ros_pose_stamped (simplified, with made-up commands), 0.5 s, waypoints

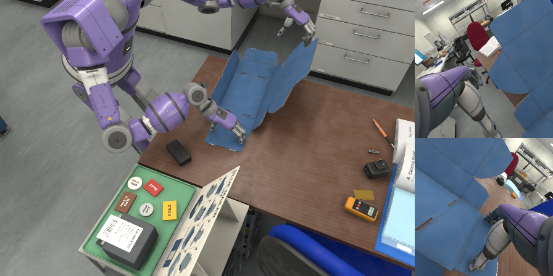R 456 -53 755, 3 1 -100, 99 12 4, 96, tips 16 -12 122, 21 105 124, 4 106 125, -13 107 121. L 555 408 883, 10 -11 -99, -99 8 -11, 93, tips 16 26 117, 23 -80 105, 5 -84 111, -14 -78 106. Base. Camera 768 -765 1771, -29 52 -80, 90 44 -4
right_pose: {position: {x: 0.4564, y: -0.0527, z: 0.7550}, orientation: {x: 0.664, y: 0.748, z: 0.013, w: 0.011}}
right_gripper: {position: 0.0960}
right_thumb: {thumb_x: 0.0156, thumb_y: -0.0124, thumb_z: 0.1221}
right_index: {index_x: 0.0208, index_y: 0.1054, index_z: 0.1243}
right_middle: {middle_x: 0.0039, middle_y: 0.1065, middle_z: 0.1255}
right_ring: {ring_x: -0.0126, ring_y: 0.1071, ring_z: 0.1212}
left_pose: {position: {x: 0.5546, y: 0.4081, z: 0.8835}, orientation: {x: 0.673, y: -0.736, z: 0.074, w: 0.001}}
left_gripper: {position: 0.0931}
left_thumb: {thumb_x: 0.0164, thumb_y: 0.0260, thumb_z: 0.1171}
left_index: {index_x: 0.0227, index_y: -0.0801, index_z: 0.1046}
left_middle: {middle_x: 0.0048, middle_y: -0.0840, middle_z: 0.1110}
left_ring: {ring_x: -0.0137, ring_y: -0.0784, ring_z: 0.1060}
base: {forward: 0.0000, left: 0.0000, turn_left: 0.000}

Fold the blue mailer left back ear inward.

right_pose: {position: {x: 0.4557, y: -0.0539, z: 0.7454}, orientation: {x: 0.667, y: 0.745, z: 0.009, w: 0.008}}
right_gripper: {position: 0.0884}
right_thumb: {thumb_x: 0.0183, thumb_y: -0.0086, thumb_z: 0.1229}
right_index: {index_x: 0.0208, index_y: 0.1055, index_z: 0.1245}
right_middle: {middle_x: 0.0039, middle_y: 0.1055, middle_z: 0.1255}
right_ring: {ring_x: -0.0126, ring_y: 0.1073, ring_z: 0.1211}
left_pose: {position: {x: 0.5557, y: 0.4081, z: 0.8827}, orientation: {x: 0.673, y: -0.736, z: 0.074, w: 0.002}}
left_gripper: {position: 0.0891}
left_thumb: {thumb_x: 0.0384, thumb_y: 0.0090, thumb_z: 0.1231}
left_index: {index_x: 0.0237, index_y: -0.0941, index_z: 0.1116}
left_middle: {middle_x: 0.0047, middle_y: -0.0890, middle_z: 0.1139}
left_ring: {ring_x: -0.0137, ring_y: -0.0804, ring_z: 0.1070}
base: {forward: 0.0001, left: 0.0002, turn_left: 0.000}
